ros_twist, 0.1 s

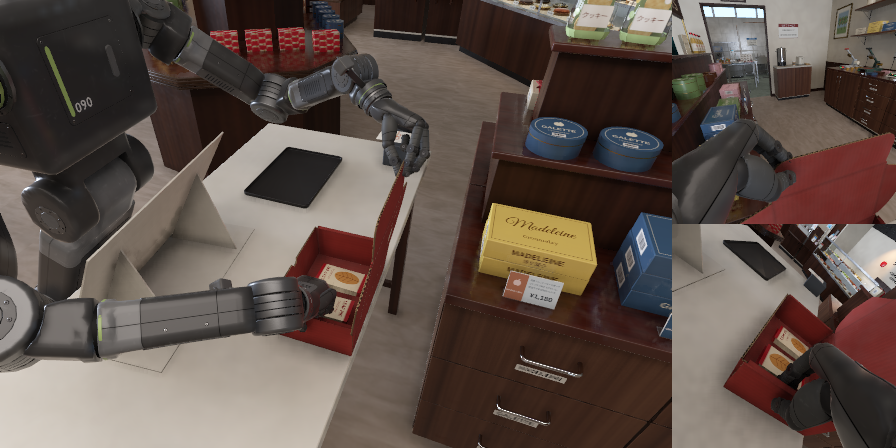R 476 -111 859, 0 10 -99, 4 99 10, 3, tips 15 35 124, 24 52 126, 6 53 125, -10 42 56, -22 42 51. L 601 90 1086, 17 -63 -76, -97 4 -25, 0, tips 16 -39 124, 24 -52 126, 5 -50 123, -10 -42 56, -22 -41 51. Base. Camera 667 -560 1470, -22 75 -62, 96 29 1

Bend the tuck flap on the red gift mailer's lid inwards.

right_twist: {linear: {x: 0.000, y: 0.000, z: 0.000}, angular: {x: 0.00, y: 0.00, z: 0.00}}
right_gripper: {position: 0.000}
right_thumb: {thumb_x: 0.000, thumb_y: 0.000, thumb_z: 0.000}
right_index: {index_x: 0.000, index_y: 0.000, index_z: 0.000}
right_middle: {middle_x: 0.000, middle_y: 0.000, middle_z: 0.000}
right_ring: {ring_x: 0.000, ring_y: 0.000, ring_z: 0.000}
right_little: {little_x: 0.000, little_y: 0.000, little_z: 0.000}
left_twist: {linear: {x: -0.075, y: -0.002, z: -0.008}, angular: {x: 0.01, y: -0.59, z: 0.00}}
left_gripper: {position: 0.000}
left_thumb: {thumb_x: 0.000, thumb_y: 0.000, thumb_z: 0.000}
left_index: {index_x: 0.000, index_y: 0.000, index_z: 0.000}
left_middle: {middle_x: 0.000, middle_y: 0.000, middle_z: 0.000}
left_ring: {ring_x: 0.000, ring_y: 0.000, ring_z: 0.000}
left_little: {little_x: 0.000, little_y: 0.000, little_z: 0.000}
cmd_vel: {linear: {x: 0.000, y: 0.000}, angular: {z: 0.00}}
